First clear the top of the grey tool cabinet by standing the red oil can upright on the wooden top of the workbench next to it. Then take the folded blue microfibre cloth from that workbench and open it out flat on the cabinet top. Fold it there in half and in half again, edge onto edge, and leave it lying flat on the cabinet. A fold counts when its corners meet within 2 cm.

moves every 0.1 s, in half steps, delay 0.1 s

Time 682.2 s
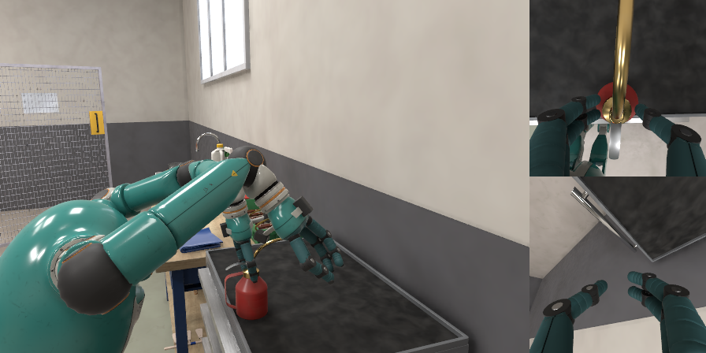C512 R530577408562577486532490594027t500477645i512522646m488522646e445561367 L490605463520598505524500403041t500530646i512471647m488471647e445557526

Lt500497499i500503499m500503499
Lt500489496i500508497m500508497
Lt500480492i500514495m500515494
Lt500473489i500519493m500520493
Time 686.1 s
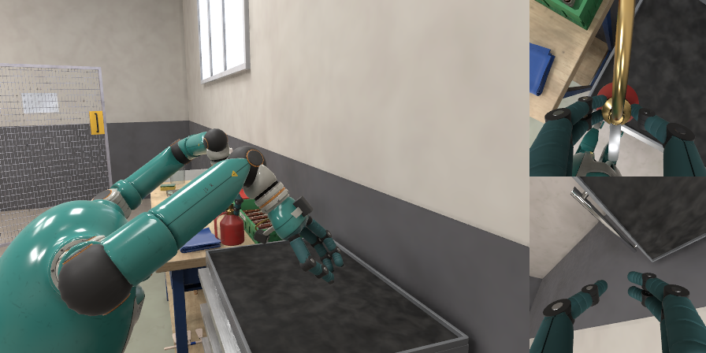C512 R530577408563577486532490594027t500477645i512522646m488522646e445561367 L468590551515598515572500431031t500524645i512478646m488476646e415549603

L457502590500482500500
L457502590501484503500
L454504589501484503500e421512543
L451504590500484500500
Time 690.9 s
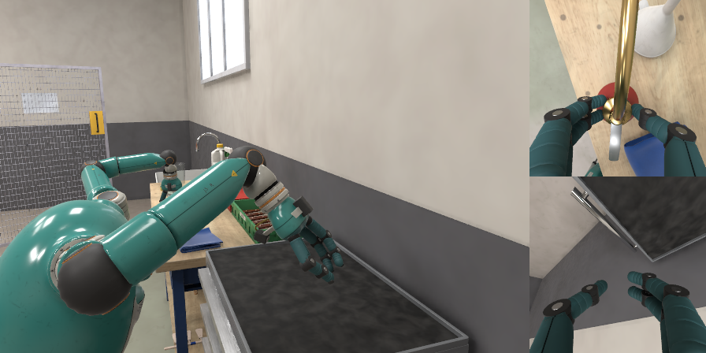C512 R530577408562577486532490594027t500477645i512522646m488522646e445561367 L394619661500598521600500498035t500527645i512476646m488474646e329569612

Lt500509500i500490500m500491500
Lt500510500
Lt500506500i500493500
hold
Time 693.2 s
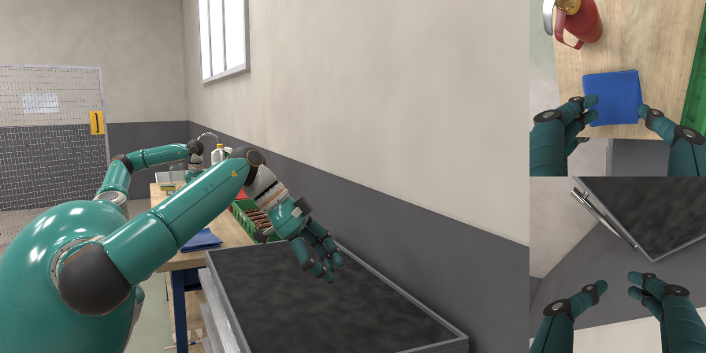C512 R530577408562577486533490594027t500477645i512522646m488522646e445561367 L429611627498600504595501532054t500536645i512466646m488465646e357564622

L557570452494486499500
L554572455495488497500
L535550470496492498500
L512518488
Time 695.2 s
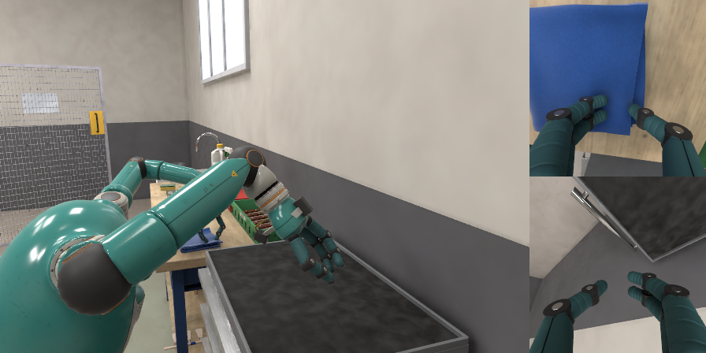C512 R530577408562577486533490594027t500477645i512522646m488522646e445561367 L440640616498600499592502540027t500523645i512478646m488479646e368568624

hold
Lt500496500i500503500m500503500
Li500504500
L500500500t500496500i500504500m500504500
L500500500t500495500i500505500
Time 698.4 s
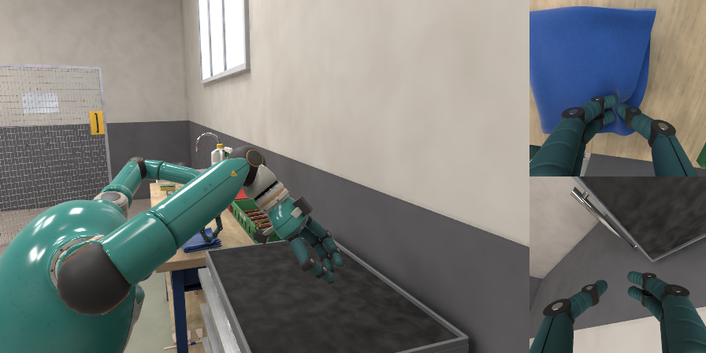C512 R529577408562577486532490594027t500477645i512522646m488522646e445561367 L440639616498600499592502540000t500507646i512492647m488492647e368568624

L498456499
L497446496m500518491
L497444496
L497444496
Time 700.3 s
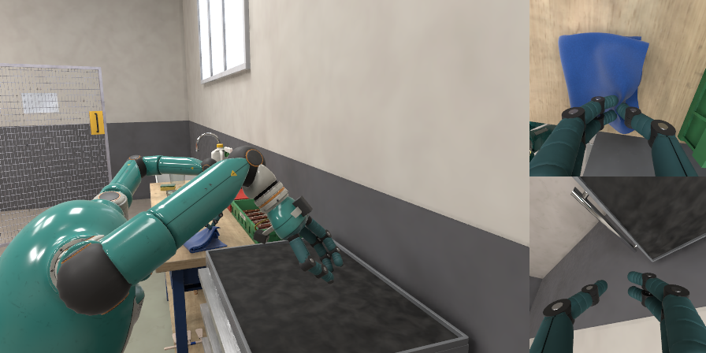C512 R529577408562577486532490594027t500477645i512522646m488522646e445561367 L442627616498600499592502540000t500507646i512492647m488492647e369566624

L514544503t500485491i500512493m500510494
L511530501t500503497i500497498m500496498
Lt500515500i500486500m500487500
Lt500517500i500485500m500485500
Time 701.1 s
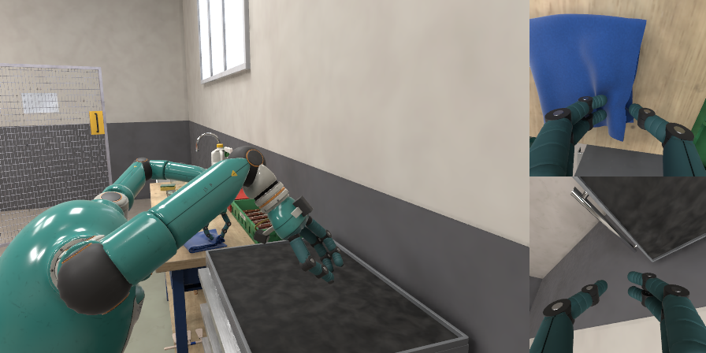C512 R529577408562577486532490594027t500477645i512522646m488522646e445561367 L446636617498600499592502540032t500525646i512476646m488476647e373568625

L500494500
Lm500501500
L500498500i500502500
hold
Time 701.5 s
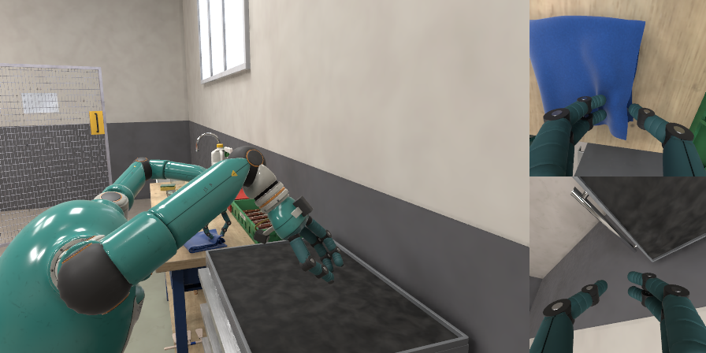C512 R529577408562577486533490594027t500477645i512522646m488522646e445561367 L446635617498600499592502540030t500524645i512477646m488477647e373568625

hold
L504496497500514500500t500506500i500494500m500494500
L508494493500528500500
L511494492500532500500e510494498
L510494494500532500500e510494498
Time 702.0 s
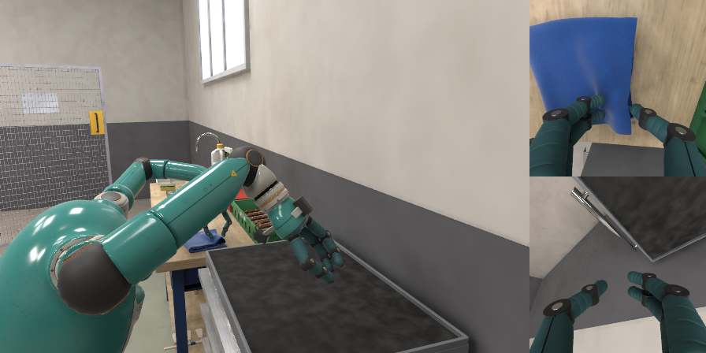C512 R529577408562577486533490594027t500477645i512522646m488522646e445561367 L447634616498600500596502528039t500529645i512473646m488473647e375568625

L511496492500532500500e510496498
L509498491500532500500
L507500490500532500500
L504500491500532500500
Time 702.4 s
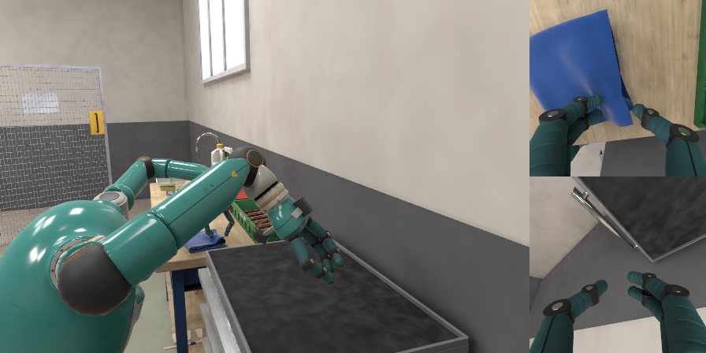C512 R530577408562577486532490594027t500477645i512522646m488522646e445561367 L449634614498600500600502503041t500530645i512471646m488471647e377567624

L504504491500532500500
L505506489500532500500
L504506488500532500500
L503504490500530500500
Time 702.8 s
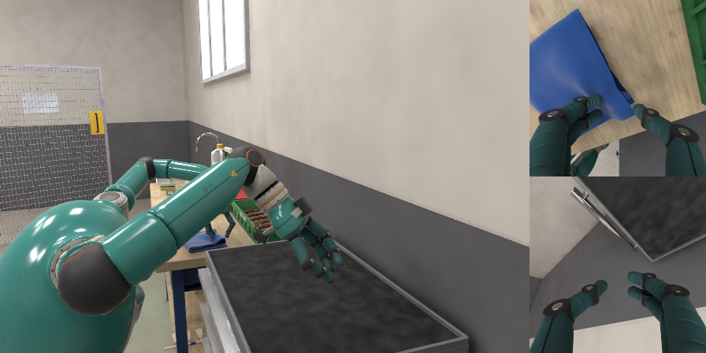C512 R529577408562577486532490594027t500477645i512522646m488522646e445561367 L450634612498600501598502479042t500530645i512471646m488471647e378568624

L501502494500518500500
hold
hold
hold
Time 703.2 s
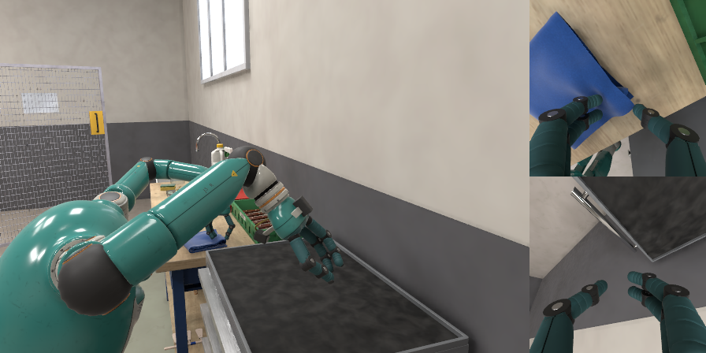C512 R529577408562577486533490594027t500477645i512522646m488522646e445561367 L450635611499600501595502468042t500530645i512471646m488471647e378568624

L510500498504502511500
L518500495507504521500
L519500494508504524500
L513502495508502524500
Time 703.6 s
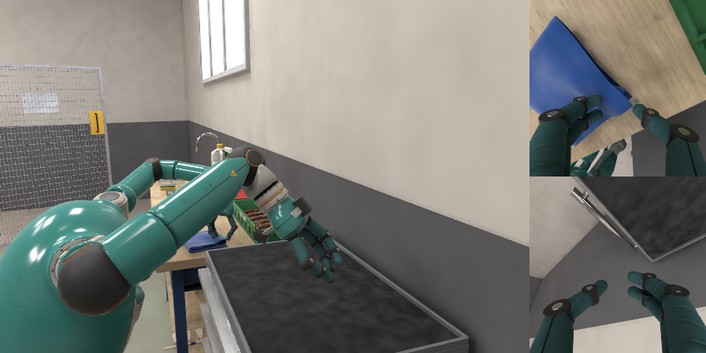C512 R530577408562577486533490594027t500477645i512522646m488522646e445561367 L453635610489599504593512466042t500530645i512471646m488471647e385569624

L508506497509502522500
L505510498509502522500
L504510500510500521500
L504510500508500520500
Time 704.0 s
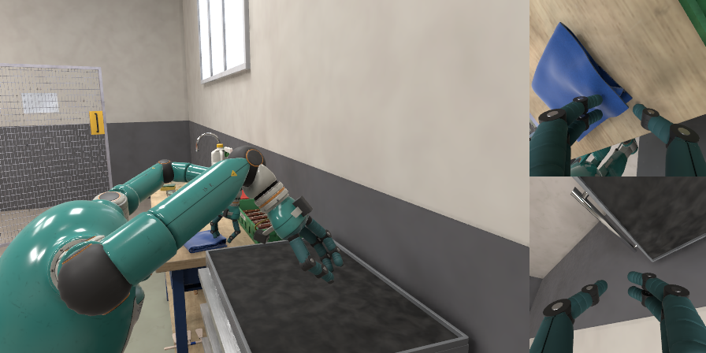C512 R530577408562577486533490594027t500477645i512522646m488522646e445561367 L454637610470595512589532467042t500530645i512471646m488471647e399571620

hold
L500502500501500503500
hold
hold
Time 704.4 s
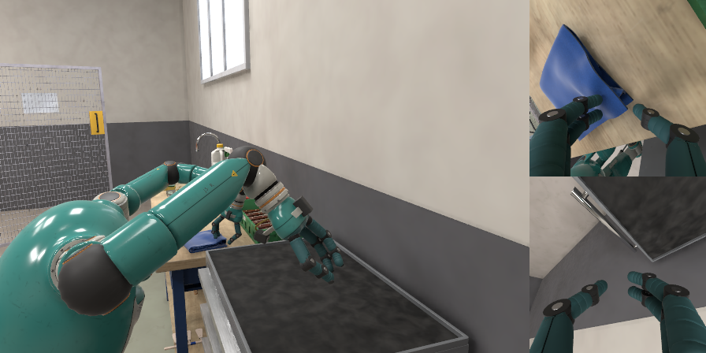C512 R529577408562577486533490594027t500477645i512522646m488522646e445561367 L454637610465593513587537467042t500530645i512471646m488471647e402571619

L498502499t500496500i500504500m500504500
L495502502m500505500
L494502504t500496500i500505500m500505500
L495500502t500496500i500505500m500505500
L495500502t500496500i500504500m500505500
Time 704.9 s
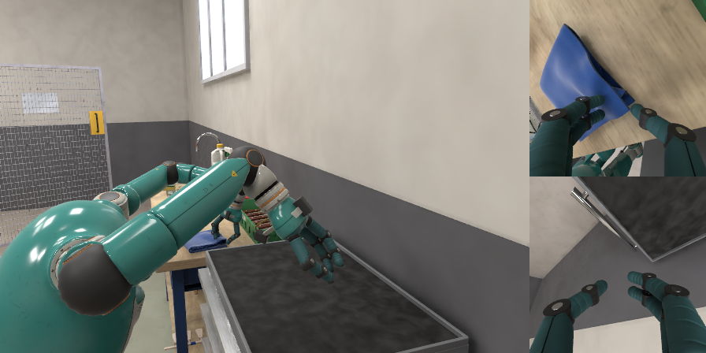C512 R529577408562577486532490594027t500477645i512522646m488522646e445561367 L453638610465593513587537467033t500526645i512475646m488476647e401571620

L495502502t500496500i500504500m500505500
L495502502t500496500i500504500m500505500
L495500502t500496500i500504500m500505500
L497498501t500496500i500504500m500505500
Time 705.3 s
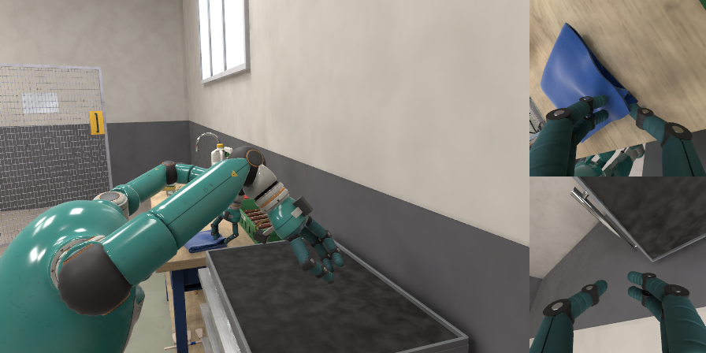C512 R529577408562577486532490594027t500477645i512522646m488522646e445561367 L452638611465593513587537467024t500521645i512480646m488481647e400571620

L500496500t500496500i500504500m500505500
L500494500t500496500i500504500m500505500
Lt500496500i500505500m500505500
L500496500t500496500i500505500m500505500
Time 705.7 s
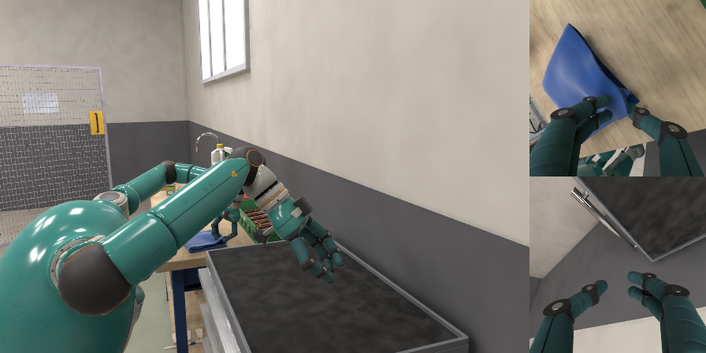C512 R530577408562577486533490594027t500477645i512522646m488522646e445561367 L452637611465593513587537467014t500516645i512484646m488487647e400571620

L500494500t500496500i500505500m500505500
L500494500t500496500i500505500m500505500
L500496500t500496500i500505500m500505500
L500498500t500496500i500505500m500505500
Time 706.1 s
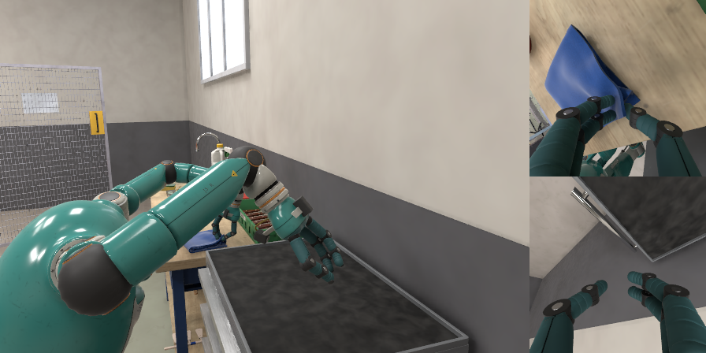C512 R529577408562577486533490594027t500477645i512522646m488522646e445561367 L451636611465593513587537467004t500512645i512489647m488492647e400571620

Lt500496500i500505500m500506500
Lt500495500i500505500m500506499
L500500500i500506500m500506499
Lt500499499i500507499
Lt500494497i500505497m500507497
Lt500484493i500512494m500514494
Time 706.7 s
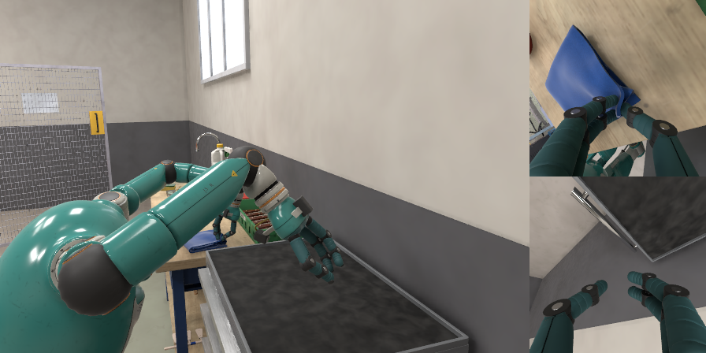C512 R529577408562577486533490594027t500477645i512522646m488522646e445561367 L451636611465593513587537467000t500511646i512494647m488495648e400571620

Lt500475488i500517491m500520490
Lt500473486i500520490m500522488
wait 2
L495474502496500489500t500476486
L489450504493500479500
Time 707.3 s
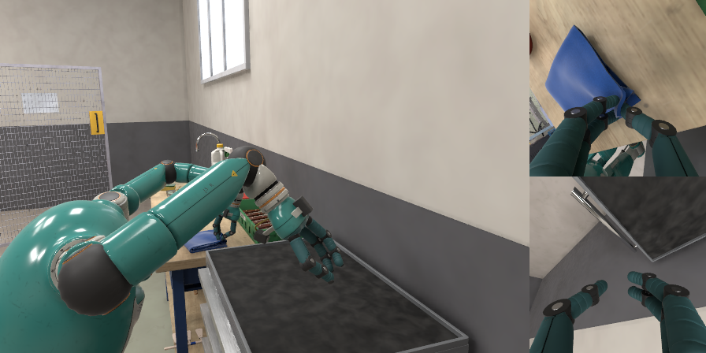C512 R530577408562577486532490594027t500477645i512522646m488522646e445561367 L451634611468594512588534467000t500508646i512495647m488496648e397570621

L484440505490500475500
L485440504488500474500
L487442505490500475500
L488446505491500478500
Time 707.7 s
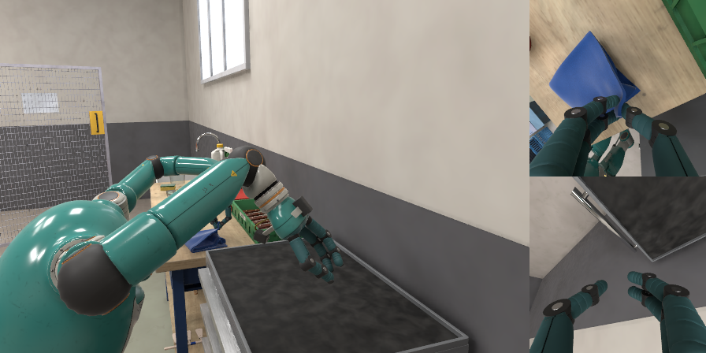C512 R530577408562577486532490594027t500477645i512522646m488522646e445561367 L449621612487599505593514465000t500508646i512495647m488497648e383565623

L492466503494500486500i500519490
hold
hold
L502500501
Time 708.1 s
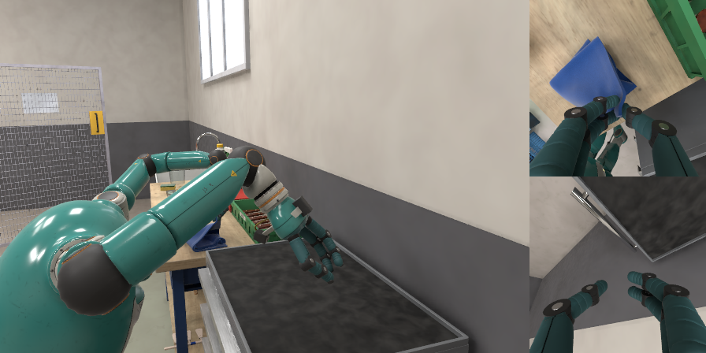C512 R529577408562577486532490594027t500477645i512522646m488522646e445561367 L448616612494600503593507465000t500508646i512495647m488497648e378565623

hold
hold
hold
hold
L496456498512506490500
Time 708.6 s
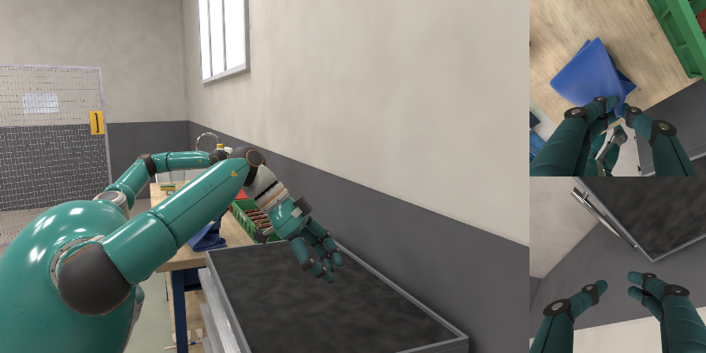C512 R530577408562577486532490594027t500477645i512522646m488522646e445561367 L448616612493600503593507465000t500508646i512495647m488497648e378565623

L491412496521512481500e470474494
L487396494524516478500
L487398496526516479500
L488402496526514479500m500520489
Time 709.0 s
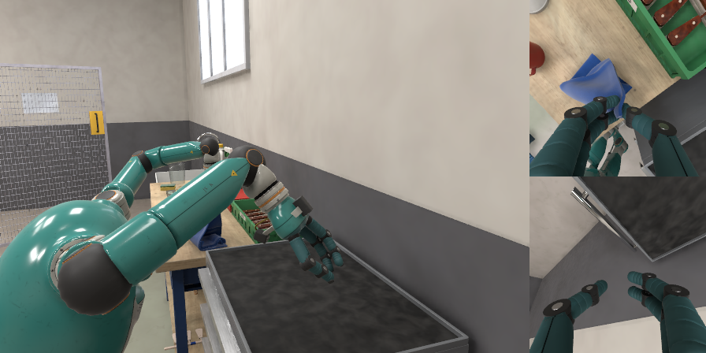C512 R529576408563577486533490594027t500477645i512522646m488522646e445561367 L447601612505599515591502458000t500508646i512495647m488497648e373561622

L490402497526514479500
L488398496526514479500
L487400494526514479500
L490402493526514479500
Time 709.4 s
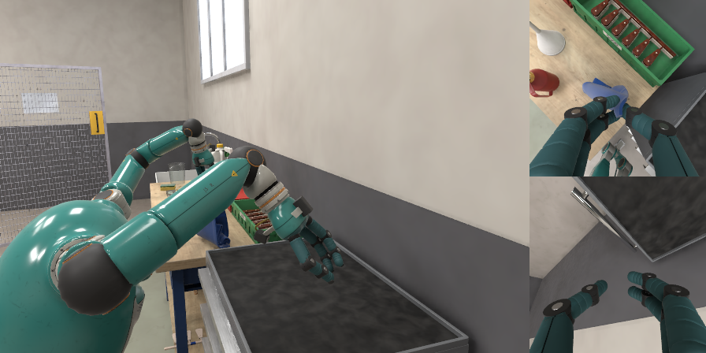C512 R529577408562577486533490594027t500477645i512522646m488522646e445561367 L444576611526590535585496447000t500508646i512495647m488497647e370557621

L494408490526514479500
L496410485526514479500
L499416479526514479500e504478491
L504422473526514479500e507476490
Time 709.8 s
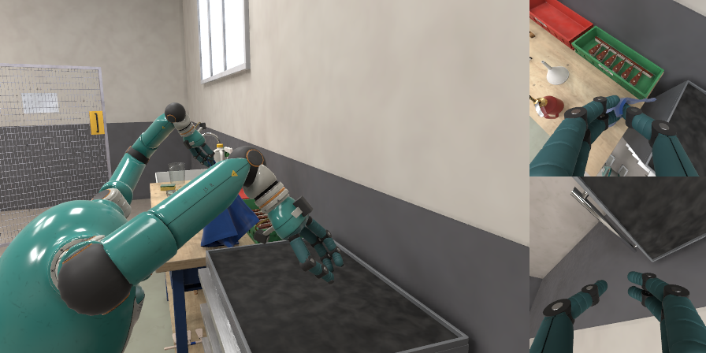C512 R530577408562577486533490594027t500477645i512522646m488522646e445561367 L444555609544576548578494437000t500508646i512495647m488497647e371553619

L507426468525516481500
L512432462520522487500
L518436455514528494500
L522442451509534500500
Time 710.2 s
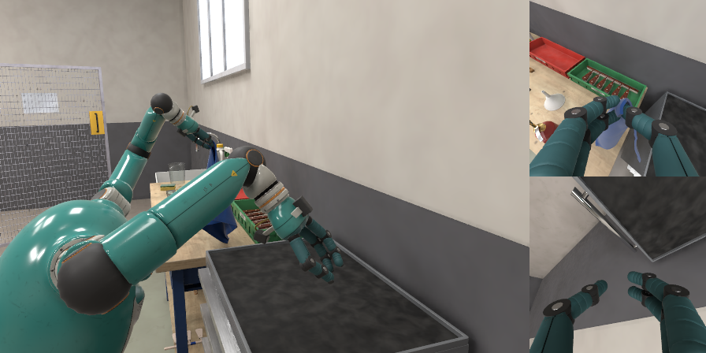C512 R530577408562577486533490594027t500477645i512522646m488522646e445561367 L446538601560562551567497426000t500508646i512495647m488498647e375548617

L526448444507536504500
L530454435507536504500
L535458426508536502500e535468475
L538464419508536502500e537468471
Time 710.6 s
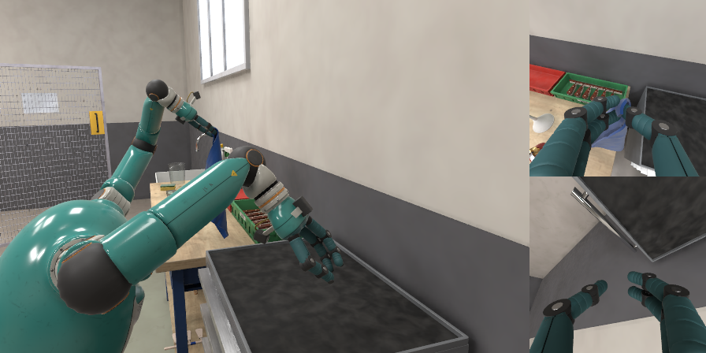C512 R529577408562577486533490594027t500477645i512522646m488522646e445561367 L453527588570561537545503411000t500508646i512495647m488498647e383541612

L541470418507536504500e542472469
L542476416507536504500e545474469
L543476414506536501500
L542480411506536501500
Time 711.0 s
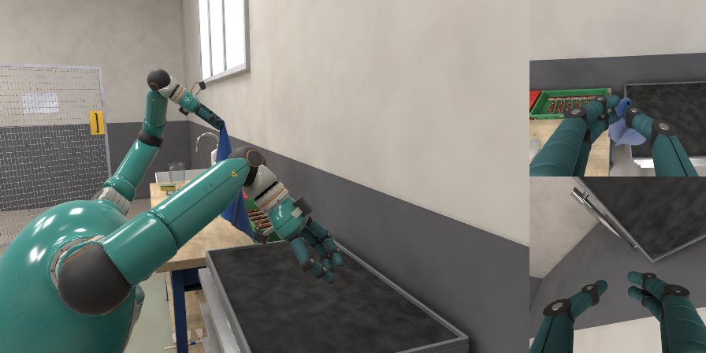C512 R530576408563577486533490594027t500477645i512522646m488522646e445561367 L462521569577561521519509402000t500508646i512495647m488498647e393535605

L542484411507534504500
L542486411506530501500
L543488410503524499500
L541492409501522498500
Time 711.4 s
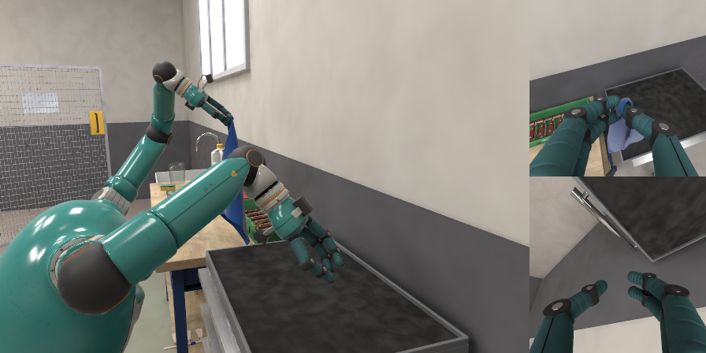C512 R530577408562577486533490594027t500477645i512522646m488522646e445561367 L471517549579562505495514401000t500508646i512495647m488498647e404531595

L541494409501522498500e537484452
L541496409503522499500
L542500407503522499500
L541500404501522498500
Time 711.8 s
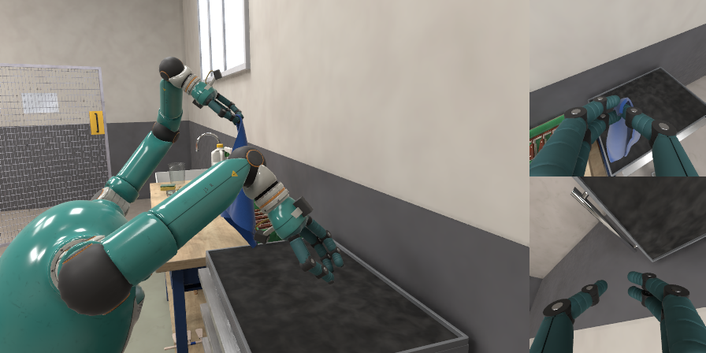C512 R529577408562577486533490594027t500477645i512522646m488522646e445561367 L480516528578562493479515403000t500508646i512495647m488498647e413528584

L540502406501522498500
L540504406501522498500
L542504407503522499500
L542504407504522497500
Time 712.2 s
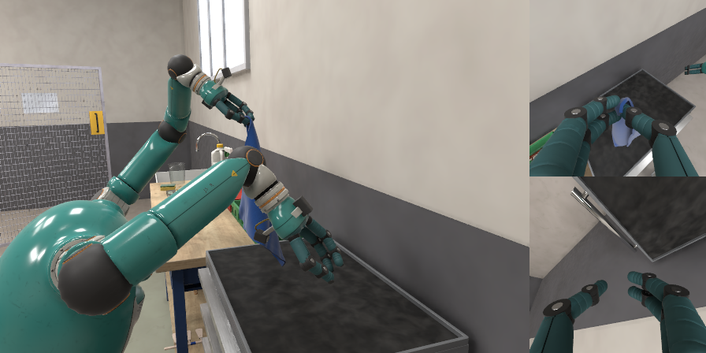C512 R529577408562577486533490594027t500477645i512522646m488522646e445561367 L489517507576562480463516408000t500508646i512495647m488498647e422527570

L541504404502522496500
L540502406501522498500
L540502406501522498500
L540504406501522498500
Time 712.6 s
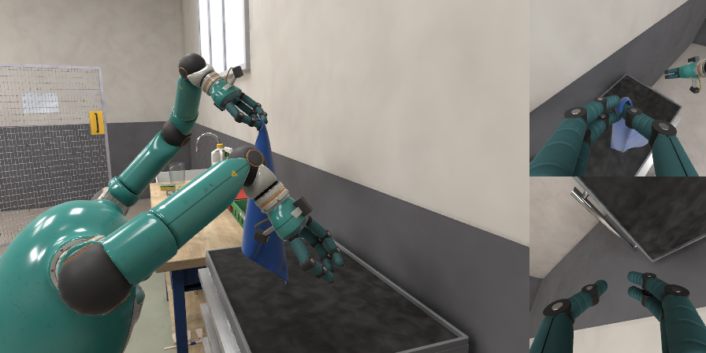C512 R530577408562577486533490594027t500477645i512522646m488522646e445561367 L498518488573562471450518415000t500508646i512495647m488499647e427528557

L537504411503520499500
L523502444501512498500
hold
hold
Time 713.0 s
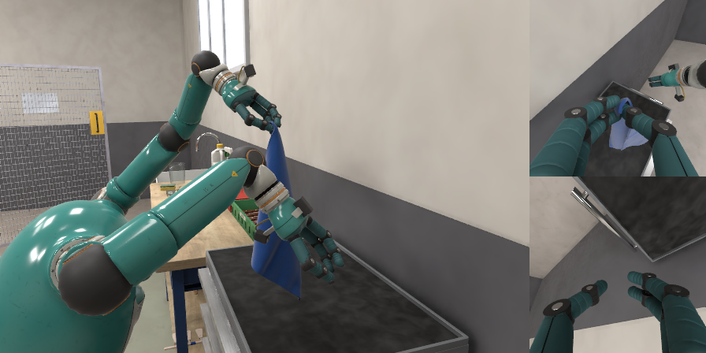C512 R530577408562577486533490594027t500477645i512522646m488522646e445561367 L505519470568562462439519423000t500508646i512495647m488499647e430529539

L500500504
hold
hold
L500500500500502500500
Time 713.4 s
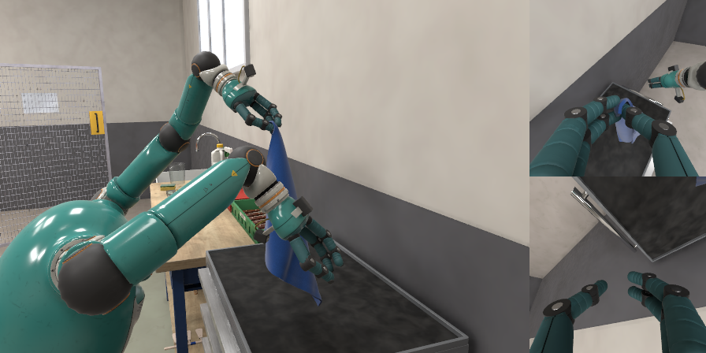C512 R530577408562577486533490594027t500477645i512522646m488522646e445561367 L505519470569561461440519423000t500508646i512495647m488499647e430529540

hold
L499500502500500500500
hold
L500500500
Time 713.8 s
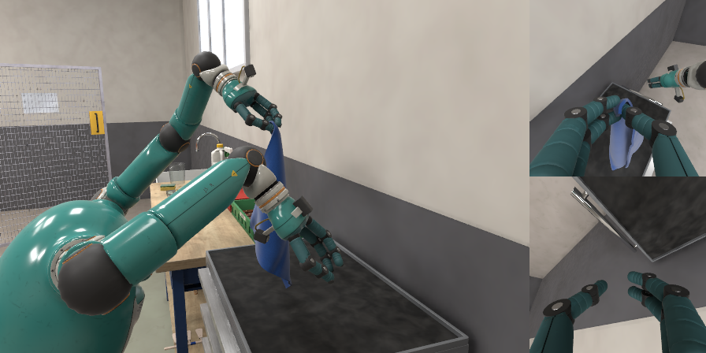C512 R530577408562577486533490594027t500477645i512522646m488522646e445561367 L505519471569561461439519423000t500508646i512495647m488499647e430529540

hold
hold
hold
hold
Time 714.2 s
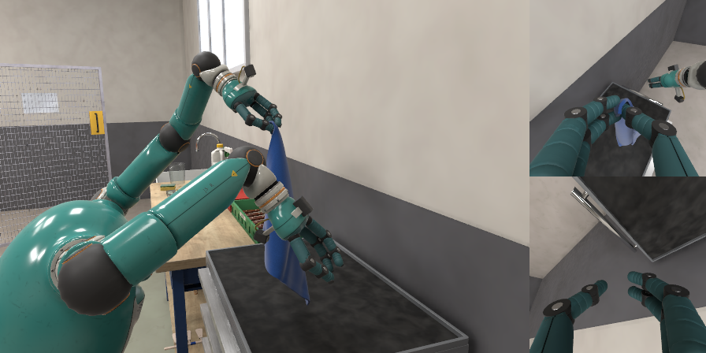C512 R530577408562577486533490594027t500477645i512522646m488522646e445561367 L505519471569561461439519423000t500508646i512495647m488499647e430529540

hold
hold
hold
hold
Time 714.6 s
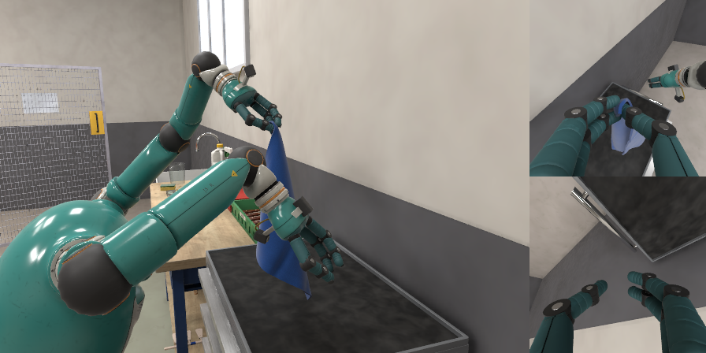C512 R530577408562577486533490594027t500477645i512522646m488522646e445561367 L505519471569561461439519423000t500508646i512495647m488499647e430529540

hold
hold
hold
hold
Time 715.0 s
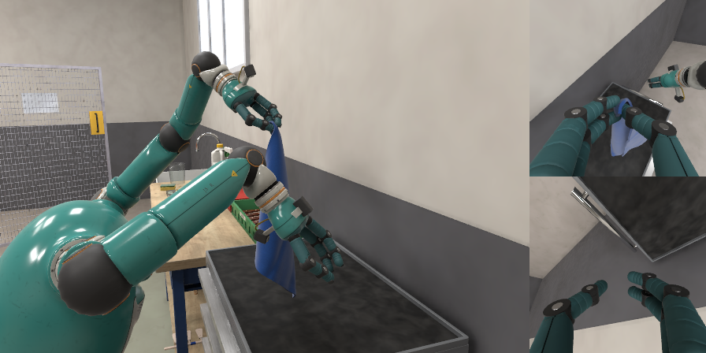C512 R530577408562577486532490594027t500477645i512522646m488522646e445561367 L505519471569561461439519423000t500508646i512495647m488499647e430529540

hold
hold
hold
hold
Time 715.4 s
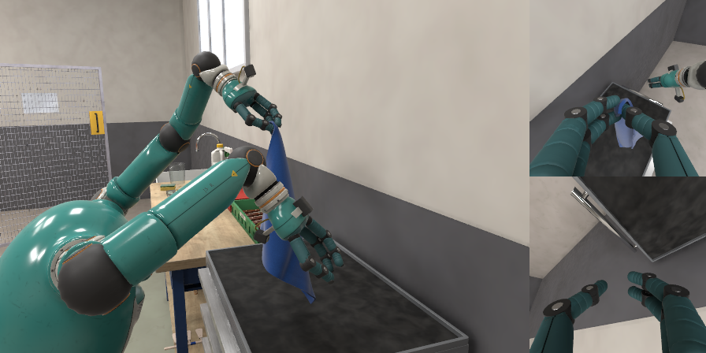C512 R530577408562577486532490594027t500477645i512522646m488522646e445561367 L505519471569561461439519423000t500508646i512495647m488499647e430529540

hold
hold
hold
hold
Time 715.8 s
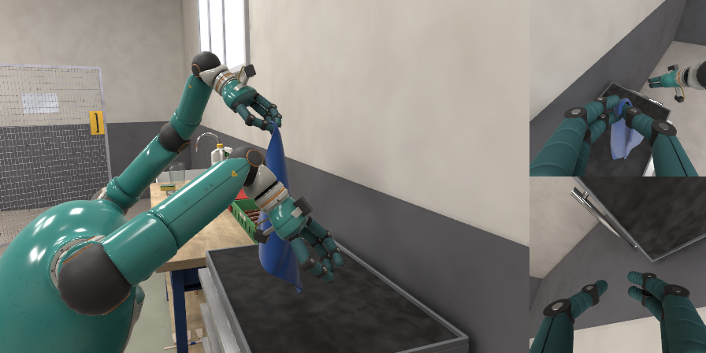C512 R530577408562577486532490594027t500477645i512522646m488522646e445561367 L505519471569561461439519423000t500508646i512495647m488499647e430529540

hold
hold
hold
hold
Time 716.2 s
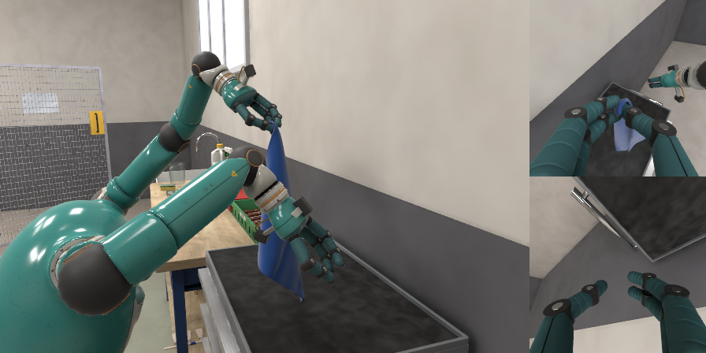C512 R530577408562577486533490594027t500477645i512522646m488522646e445561367 L505519471569561461439519423000t500508646i512495647m488499647e430529540

hold
hold
hold
hold
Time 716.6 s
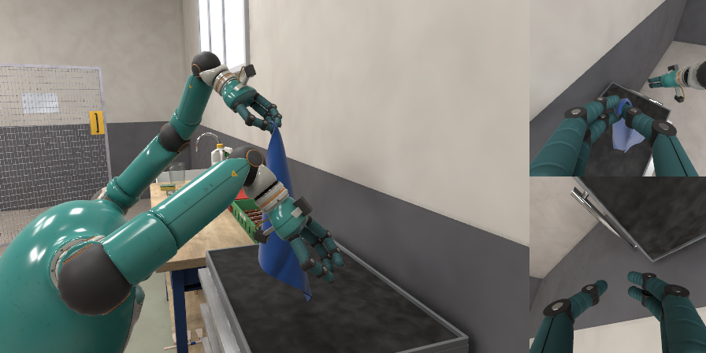C512 R530577408562577486533490594027t500477645i512522646m488522646e445561367 L505519471569561461439519423000t500508646i512495647m488499647e430529540

hold
hold
hold
hold
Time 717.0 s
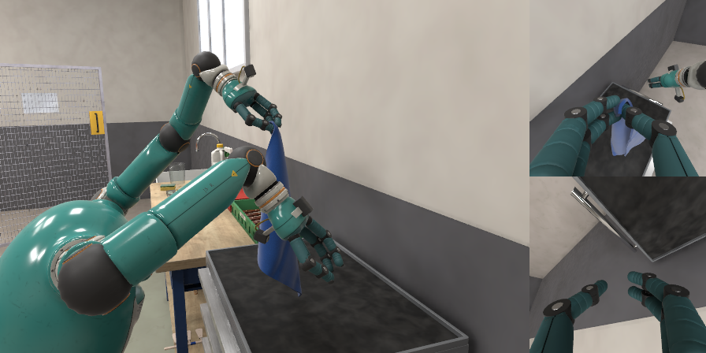C512 R530577408562577486533490594027t500477645i512522646m488522646e445561367 L505519471569561461439519423000t500508646i512495647m488499647e430529540

hold
hold
hold
hold
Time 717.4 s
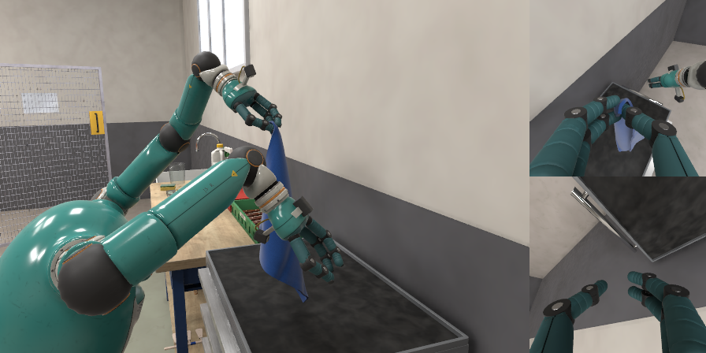C512 R530577408562577486533490594027t500477645i512522646m488522646e445561367 L505519471569561461439519423000t500508646i512495647m488499647e430529540

hold
hold
hold
hold
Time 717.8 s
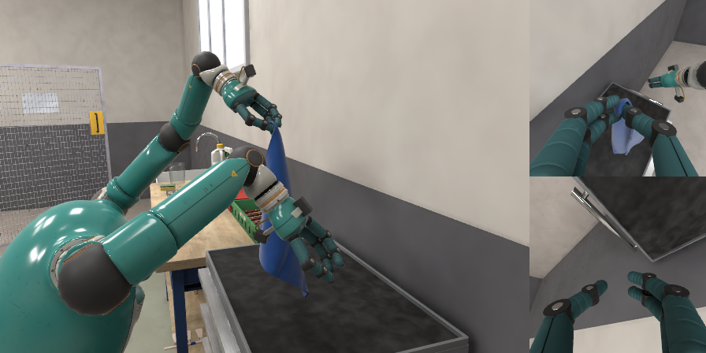C512 R530577408562577486533490594027t500477645i512522646m488522646e445561367 L505519471569561461439519423000t500508646i512495647m488499647e430529540

hold
hold
hold
hold
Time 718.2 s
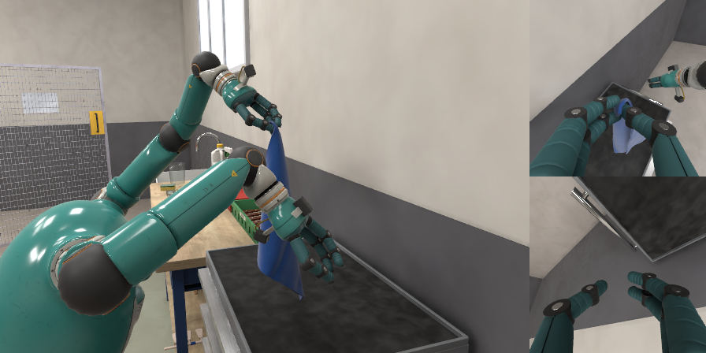C512 R530577408562577486533490594027t500477645i512522646m488522646e445561367 L505519471569561461439519423000t500508646i512495647m488499647e430529540

hold
hold
hold
hold
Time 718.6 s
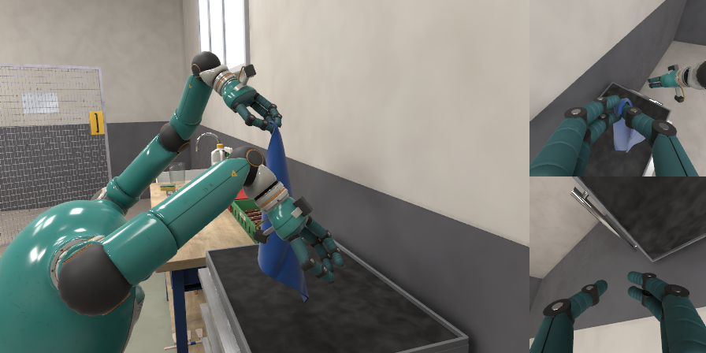C512 R530577408562577486533490594027t500477645i512522646m488522646e445561367 L505519471569561461439519423000t500508646i512495647m488499647e430529540

hold
hold
hold
hold
